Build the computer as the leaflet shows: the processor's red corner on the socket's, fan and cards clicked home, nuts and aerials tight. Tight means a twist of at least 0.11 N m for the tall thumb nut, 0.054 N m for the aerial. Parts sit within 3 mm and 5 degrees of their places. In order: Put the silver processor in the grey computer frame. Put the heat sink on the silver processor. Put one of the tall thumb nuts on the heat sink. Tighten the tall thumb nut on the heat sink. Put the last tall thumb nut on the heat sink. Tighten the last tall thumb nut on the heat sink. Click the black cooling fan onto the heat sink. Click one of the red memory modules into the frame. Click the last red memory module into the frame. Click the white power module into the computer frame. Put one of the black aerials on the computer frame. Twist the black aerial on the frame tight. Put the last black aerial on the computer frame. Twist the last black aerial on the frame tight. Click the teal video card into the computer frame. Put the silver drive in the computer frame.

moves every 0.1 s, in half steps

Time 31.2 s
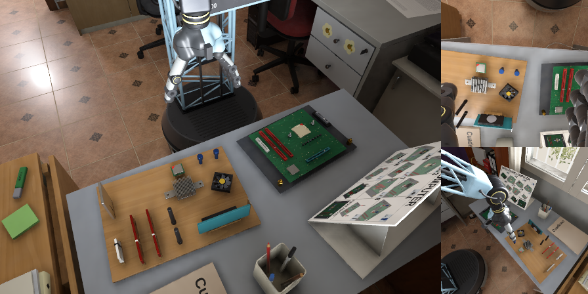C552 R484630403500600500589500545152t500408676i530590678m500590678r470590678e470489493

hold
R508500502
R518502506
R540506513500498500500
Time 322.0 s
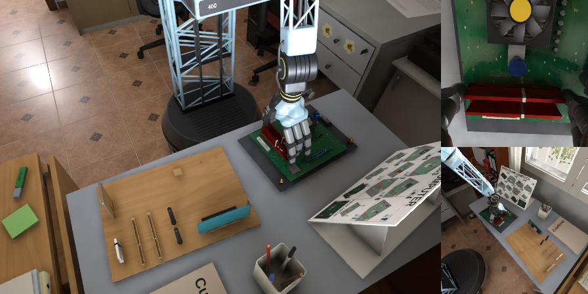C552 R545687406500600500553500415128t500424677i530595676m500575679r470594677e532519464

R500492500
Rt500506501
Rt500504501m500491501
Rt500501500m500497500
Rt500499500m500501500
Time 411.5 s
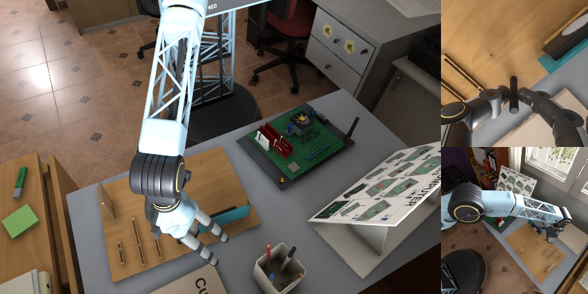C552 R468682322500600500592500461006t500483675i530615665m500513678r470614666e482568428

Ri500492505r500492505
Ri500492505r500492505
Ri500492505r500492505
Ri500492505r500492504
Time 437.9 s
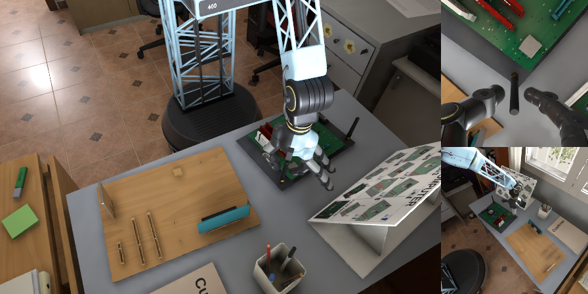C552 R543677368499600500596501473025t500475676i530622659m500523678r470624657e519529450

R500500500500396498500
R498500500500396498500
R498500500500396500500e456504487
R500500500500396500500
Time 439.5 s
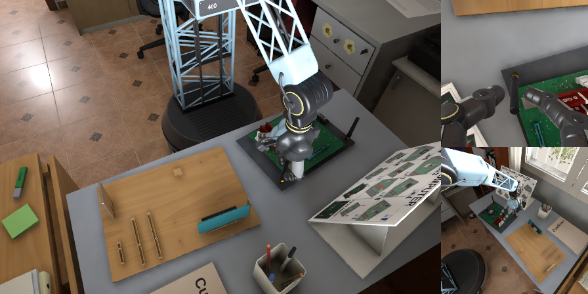C552 R542677368500600500474500597025t500475676i530622659m500523678r470624657e490535442

R500500500500500500500t500504500m500496500
Rt500505500m500495500
Rm500495500
Rt500505500m500495500
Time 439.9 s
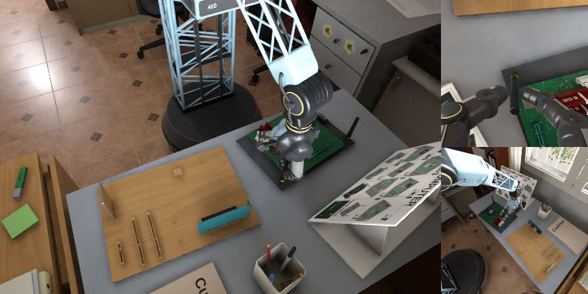C552 R542677368500600500474500597016t500479676i530624657m500518678r470624657e490535442

Rt500504500m500495500
Rt500504500m500495500
Rt500504500m500495500
Rt500504500m500500499
Rt500501499i500499501m500496498r500500501
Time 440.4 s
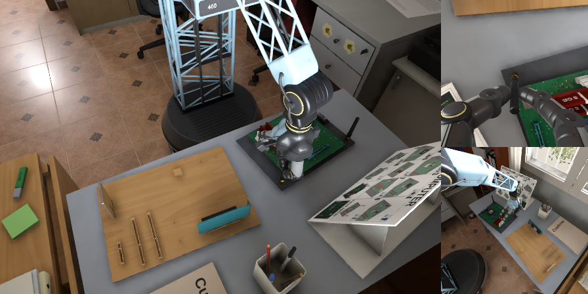C552 R542677368500600500474500597009t500483676i530625657m500516678r470624657e490535442

Rt500504498i500495505m500491496r500496504
Rt500505497i500493506m500488495r500493506
Ri500493506m500489496r500493506
Ri500492506r500492506
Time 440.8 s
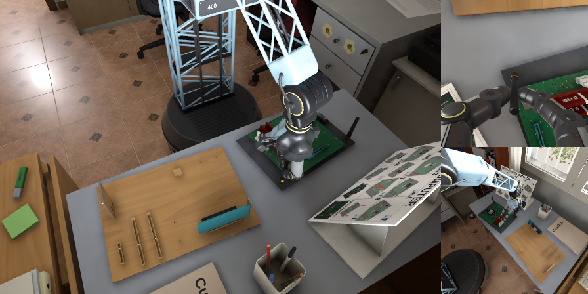C552 R542677368500600500474500597007t500483675i530618663m500514678r470618663e490535442

Rt500505498i500492506r500492506
Ri500492506r500492506
Ri500492505r500492505
Ri500493504r500492505
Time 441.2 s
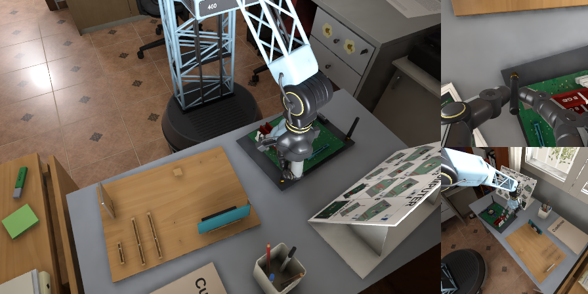C552 R542677368500600500474500597007t500483675i530607670m500514678r470608670e490535442

Ri500495503r500493504
Ri500494503r500493504
hold
R500498500500502500500i500495502r500495502
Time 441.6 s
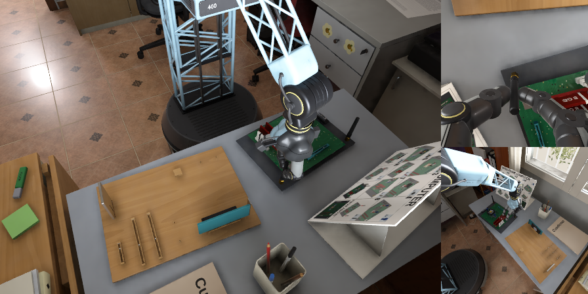C552 R542677368500600500474500597007t500483675i530600674m500514678r470600674e490535442

R500498500500516500500i500495502
R500498500500538500500i500495502r500497501
R500500500500566500500r500497501
R500500500500588500500
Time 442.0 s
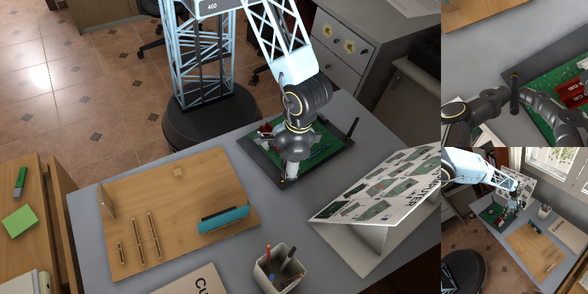C552 R543677368500600500508500600007t500483675i530595676m500514678r470596676e493534443

R500498500500600500500e554482515
R500498500500602502500
R500498500500604502500
R500500500500604500500
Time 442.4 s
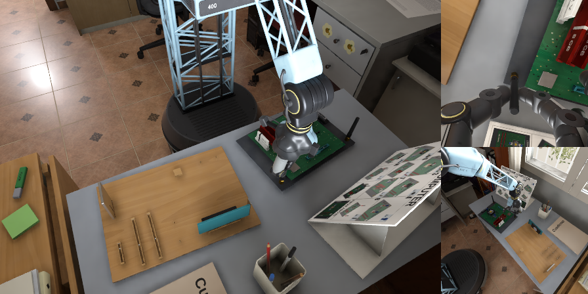C552 R543677368500600500573500569007t500483675i530595676m500514678r470595676e503531446

R500500500500604500500
R500500500500602500500
R500500500500602502500
R500500500500604502500
